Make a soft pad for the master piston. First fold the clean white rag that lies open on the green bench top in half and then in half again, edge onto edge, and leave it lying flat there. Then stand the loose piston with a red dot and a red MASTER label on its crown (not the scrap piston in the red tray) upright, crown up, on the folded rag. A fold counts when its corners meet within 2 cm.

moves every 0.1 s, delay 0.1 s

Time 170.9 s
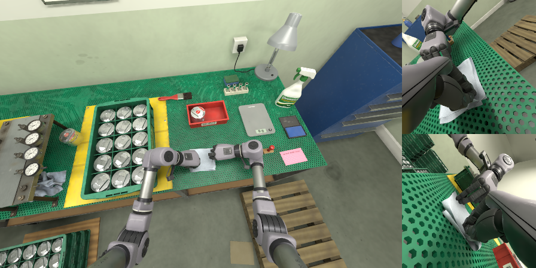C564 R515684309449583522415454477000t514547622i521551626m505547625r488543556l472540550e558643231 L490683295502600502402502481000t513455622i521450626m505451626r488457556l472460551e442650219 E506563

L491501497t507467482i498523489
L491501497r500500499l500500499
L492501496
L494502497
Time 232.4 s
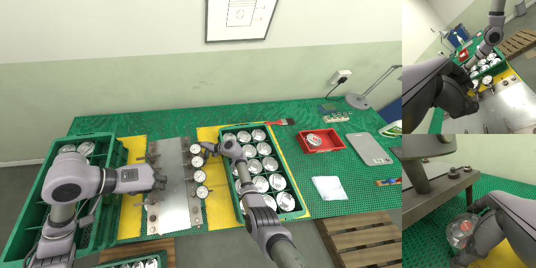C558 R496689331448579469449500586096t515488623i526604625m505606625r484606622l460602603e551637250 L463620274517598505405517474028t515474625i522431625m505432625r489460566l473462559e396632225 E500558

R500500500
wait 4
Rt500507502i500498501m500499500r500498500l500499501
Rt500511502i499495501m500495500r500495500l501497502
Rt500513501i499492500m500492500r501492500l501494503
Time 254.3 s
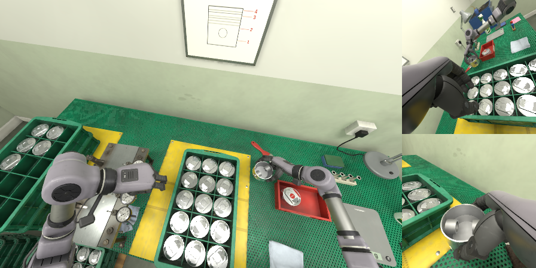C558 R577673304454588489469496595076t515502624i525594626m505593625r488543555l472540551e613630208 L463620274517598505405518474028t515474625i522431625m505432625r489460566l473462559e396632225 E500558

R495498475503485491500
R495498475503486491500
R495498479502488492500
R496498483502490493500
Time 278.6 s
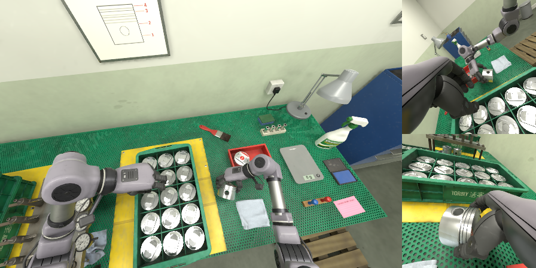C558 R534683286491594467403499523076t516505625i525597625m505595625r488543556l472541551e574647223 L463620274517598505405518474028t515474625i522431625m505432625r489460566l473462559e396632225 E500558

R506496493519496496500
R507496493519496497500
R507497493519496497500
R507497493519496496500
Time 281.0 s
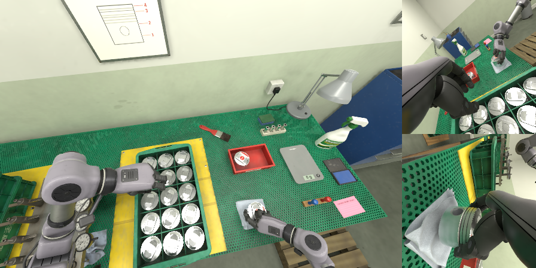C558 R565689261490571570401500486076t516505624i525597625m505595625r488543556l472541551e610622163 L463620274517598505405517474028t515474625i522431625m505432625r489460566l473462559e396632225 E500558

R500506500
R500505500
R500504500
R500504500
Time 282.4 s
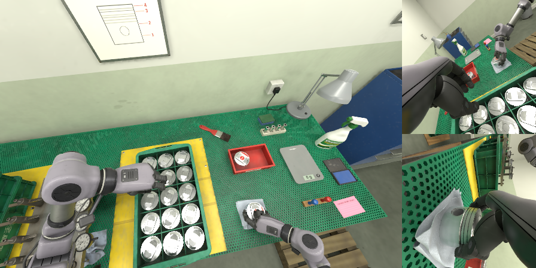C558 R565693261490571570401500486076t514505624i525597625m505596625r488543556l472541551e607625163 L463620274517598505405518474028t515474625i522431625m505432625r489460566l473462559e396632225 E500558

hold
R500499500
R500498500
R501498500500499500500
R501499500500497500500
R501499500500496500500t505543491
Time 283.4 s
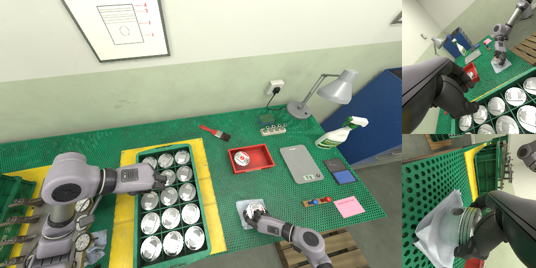C558 R566692261486571569402500481076t516505624i525597625m505595625r488543556l472541551e608625165 L463620274517598505405517474028t515474625i522431625m505432625r489460566l473462559e396632225 E500558

R500496500
R500493500
R499492499
R497492497
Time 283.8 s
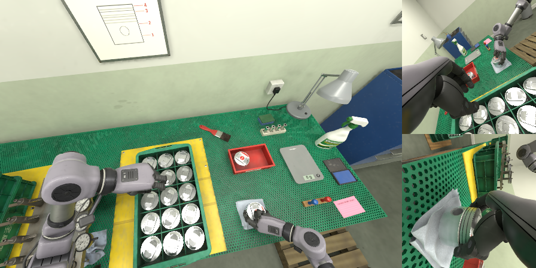C558 R565691261486571569402500480076t516505624i525597625m505595625r488543556l472541551e609624165 L463620274517598505405518474028t515474625i522431625m505432625r489460566l473462559e396632225 E500558

R496495496
R495498496
R497502497
R498505499
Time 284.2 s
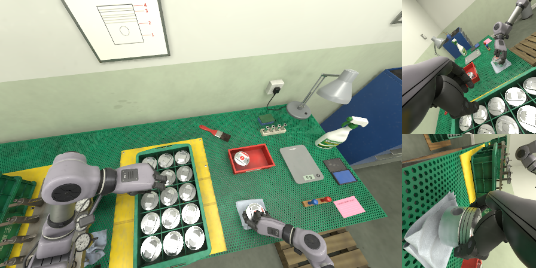C558 R564689260486571569402500481076t516505624i525597625m505595625r488543556l472541551e610622164 L463620274517598505405518474028t515474625i522431625m505432625r489460566l473462559e396632225 E500558

R499506500
R500506500
R500504500
R500503500
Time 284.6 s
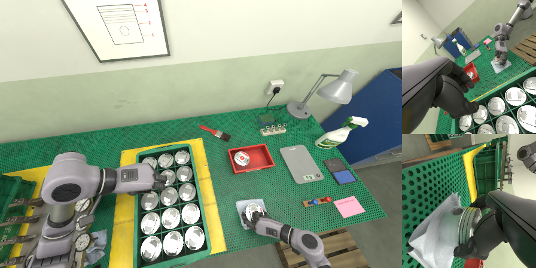C558 R563692260486571569402500480076t516505624i525597625m505595625r488543556l472541551e607624163 L463620274517598505405517474028t515474625i522431625m505432625r489460566l473462559e396632225 E500558

hold
hold
hold
R501497499
R501494500
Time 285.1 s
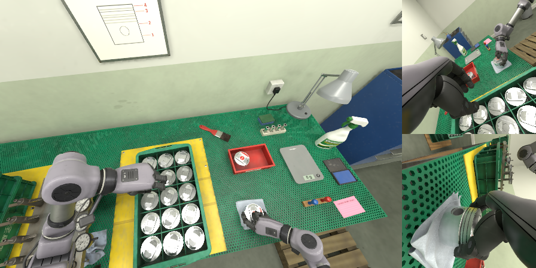C558 R563692260486571569402500481076t516505624i525597625m505596625r488543556l472541551e607625163 L463620274517598505405518474028t515474625i522431625m505432625r489460566l473462559e396632225 E500558

R501491501
R502489502
R506491504
R509494505
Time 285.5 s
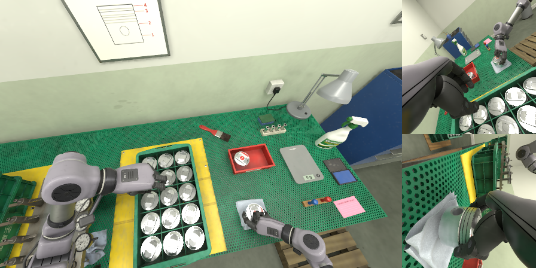C558 R564689260486571569402500481076t516505624i525597625m505595625r488543556l472541551e610622164 L463620274517598505405518474028t515474625i522431625m505432625r489460566l473462559e396632225 E500558

R510498506
R508502505
R505505503
R502506501
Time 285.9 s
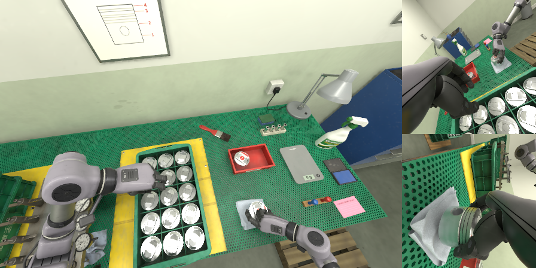C558 R568689262486571569402500480076t516505624i525597625m505595625r488543556l472541551e612621166 L463620274517598505405518474028t515474625i522431625m505432625r489460566l473462559e396632225 E500558

R500507500
R500506500
R500505500
R501504500
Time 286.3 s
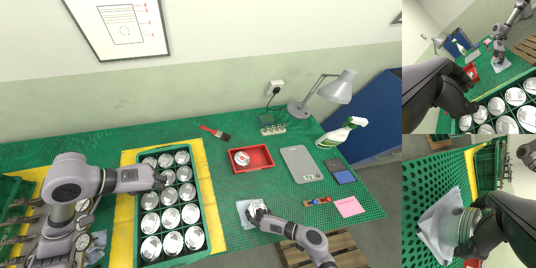C558 R568692263486571569402500480076t516505624i525597625m505595625r488543556l472541551e610623166 L463620274517598505405517474028t515474625i522431625m505432625r489460566l473462559e396632225 E500558

hold
hold
R500500500
hold
R500501500t502533496i498482501m500483499
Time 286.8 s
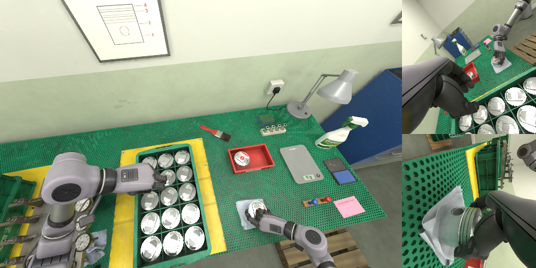C558 R568693263486571569402500481076t515505624i525597625m505596625r488543556l472541551e609624166 L463620274517598505405518474028t515474625i522431625m505432625r489460566l473462559e396632225 E500558

Rt501511500i499494501m500494500
Rt500499500i500501500m500501500
hold
Rt501500500i500501500m500501500
Rt501500500i500501500m500501500
Rt501498500i500503500m500503500
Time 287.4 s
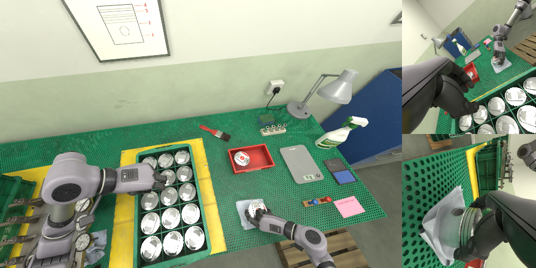C558 R568693263486571569402500481081t515502624i525599625m505598625r488543556l472541551e609624166 L463620274517598505405517474028t515474625i522431625m505432625r489460566l473462559e396632225 E500558

Rt501495499i501505499m500507500r500499503l500499502
Rt500491499i501506499m500508500r500499505l501498505
Rt500489499r500499505l501497505
Rt500489499r500499505l501498506
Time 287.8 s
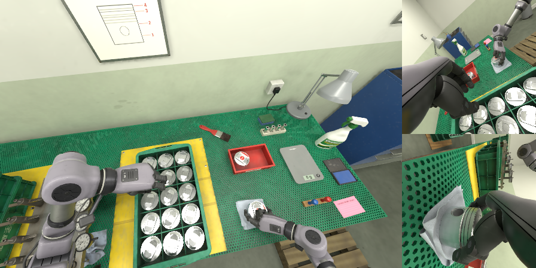C558 R568693263486571569402500480091t516497623i526604624m505604625r488542559l472540553e609624166 L463620274517598505405517474028t515474625i522431625m505432625r489460566l473462559e396632225 E500558

Rt500494500r500499504
Rr500498504l500500503
hold
hold
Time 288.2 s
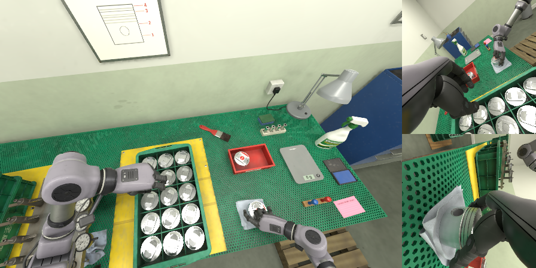C558 R568693263486571569402500481096t515487623i526606624m505606625r489541564l473537558e609624166 L463620274517598505405517474028t515474625i522431625m505432625r489460566l473462559e396632225 E500558

Rr500500501
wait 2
Rt500505501i499494501m500496500
Rt500509501i499490501m500493500
Rt500512501i499488501m500490500
Rt500512501i499489500m500489500
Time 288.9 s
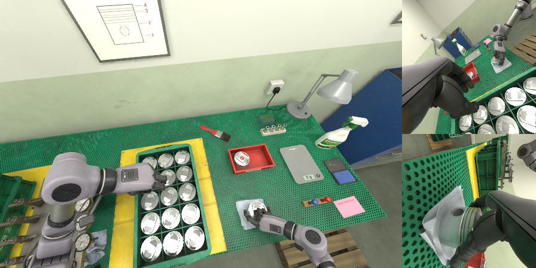C558 R568693263486571569402500481095t515491624i525600625m505603625r489540566l473538559e609624166 L463620274517598505405517474028t515474625i522431625m505432625r489460566l473462559e396632225 E500558

Rt500499501i500499501m500489500
Rt500512503i499490502m500494500r500500499l500500499
Rt500525502i499485502m500490500r500500497l500500498
Rt501543500i498479501m500485499
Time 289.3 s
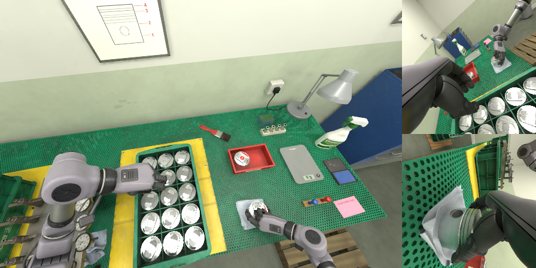C558 R568693263486571569402500480084t515495625i525596626m505593625r489540566l473538559e609624166 L463620274517598505405517474028t515474625i522431625m505432625r489460566l473462559e396632225 E500558

Rt501538499i499480500r500500497l500500497
Rt502536497i498476499m500480497r500500497
Rl500500498
Rr500500497l500500498
Rm500481498r500500497l500501498
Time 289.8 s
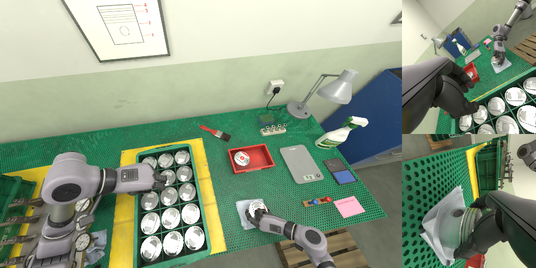C558 R568693263486571569402500481076t514502626i525594626m505593625r489540561l473538555e609624166 L463620274517598505405517474028t515474625i522431625m505432625r489460566l473462559e396632225 E500558

hold
R500498500i498478500r500501497l500501498
R501498500
R502499500500499500500
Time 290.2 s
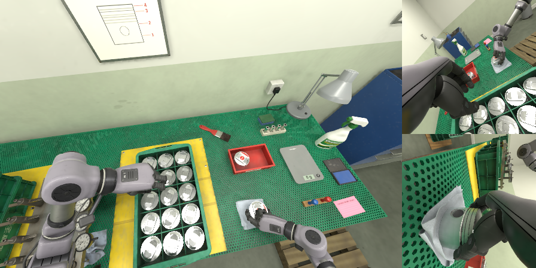C558 R568693263486571569402500481077t514502626i525594626m505593625r488541557l473539553e609624166 L463620274517598505405517474028t515474625i522431625m505432625r489460566l473462559e396632225 E500558

R503499500500498500500t503536498r500501499l500501499
R504499500500498500500
R503499500500498500500
hold
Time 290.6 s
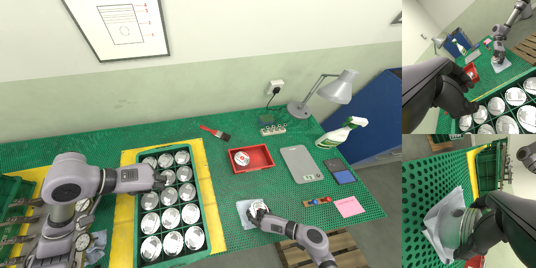C558 R569693262484571569402500478077t514501626i525594626m505593625r488542556l472540552e610624167 L463620274517598505405518474028t515474625i522431625m505432625r489460566l473462559e396632225 E500558

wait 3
R501500500
hold
R500500500500499500500
R499500500500497500500
R499500500500496500500
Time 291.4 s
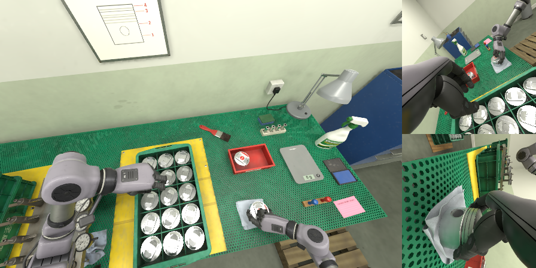C558 R569693262484571569403500477077t515501626i525594626m505593625r488542556l472540552e611624167 L463620274517598505405517474028t515474625i522431625m505432625r489460566l473462559e396632225 E500558

R499499500500497500500
R499499500500497500500
R499500500500497500500
R500500500500497500500
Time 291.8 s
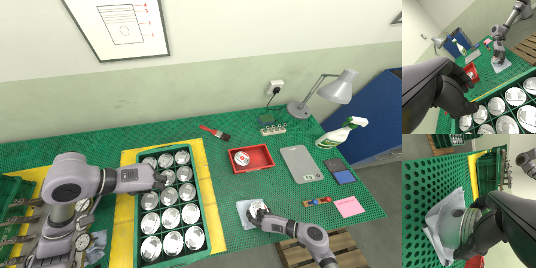C558 R569693262480571568404500472077t515501626i525594626m505593625r488542556l472540552e611624169 L463620274517598505405517474028t515474625i522431625m505432625r489460566l473462559e396632225 E500558

hold
Rt504535498i498477500m500482499r500501500l500501499
hold
hold
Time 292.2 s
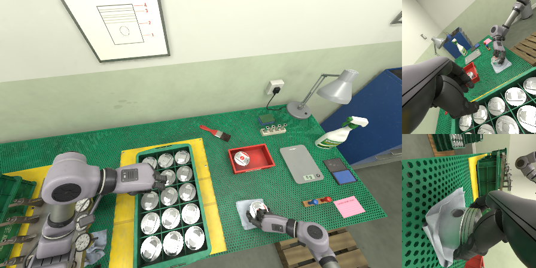C558 R569693262478571567405500470077t515501626i525594626m505593625r488542556l472540551e611625169 L463620274517598505405517474028t515474625i522431625m505432625r489460566l473462559e396632225 E500558

hold
R500499499
hold
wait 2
R500492500500501500500t501535498
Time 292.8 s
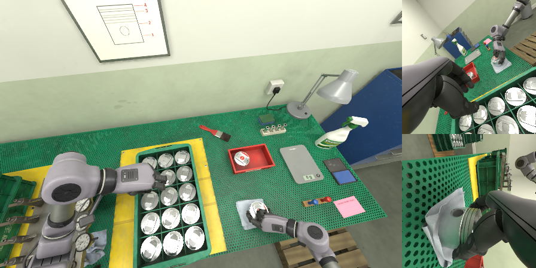C558 R568693262478571567405500470077t516501626i525594626m505593626r488543556l472541551e611625169 L463620274517598505405517474028t515474625i522431625m505432625r489460566l473462559e396632225 E500558

R501484500
R508480502500502499500
R516482504500503500500
R528488507500504500500
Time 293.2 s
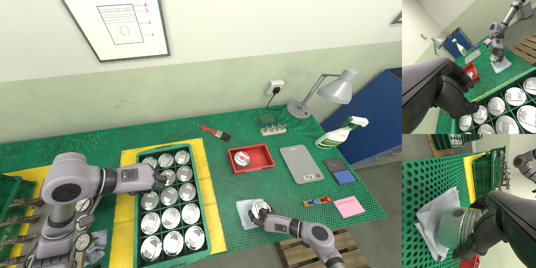C558 R571687263480571568404500472077t516501626i525594626m505593626r488543556l472541551e615620169 L463620274517598505405518474028t515474625i522431625m505432625r489460566l473462559e396632225 E500558

R537495509500504500500
R542499511500504500500
R541499511501504500500
R540500511501504499500
